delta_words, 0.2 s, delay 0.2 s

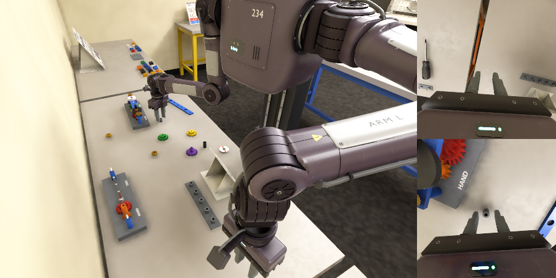R -257 670 1089, 0 100 0, 52 0 86, 36. L 79 488 227, 0 100 0, -60 0 80, 28. Base. Camera 699, 0 60 80, 100 0 0

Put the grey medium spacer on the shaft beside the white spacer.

R down 8 near 1 tipaway 0 L right 0 B500500500
